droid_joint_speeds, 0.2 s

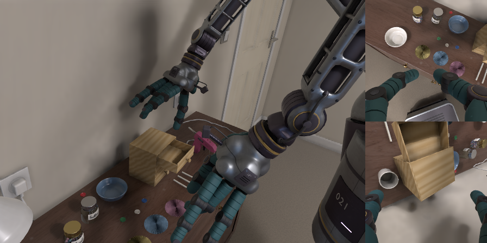R joints 45 32 4 107 37 25 -115, 645 -504 210, 45 31 -84, 67 51 54, 202, tips 0 -114 234, 37 161 209, 0 116 235, -37 155 214. L joints -43 43 -27 133 0 -19 93, 629 -47 247, 51 -21 -83, -32 -95 4, 32, tips 0 31 232, 37 -159 211, 0 -29 235, -37 -159 211. Torso joints 230. Camera 822 487 799, -22 -83 -51, -98 19 10

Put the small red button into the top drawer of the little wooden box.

[0.00, 0.00, 0.00, 0.00, 0.00, 0.00, 0.00, 0.00, 0.000, -0.009, -0.003, 0.000, 0.009, -0.006, 0.000, 0.000, 0.000, 0.000, 0.021, -0.018, 0.00, 0.00, 0.00, 0.00, 0.00, 0.00, 0.00, 0.84, 0.000, 0.000, 0.000, 0.000, 0.000, 0.000, 0.000, 0.000, 0.000, 0.000, 0.000, 0.000, 0.000]
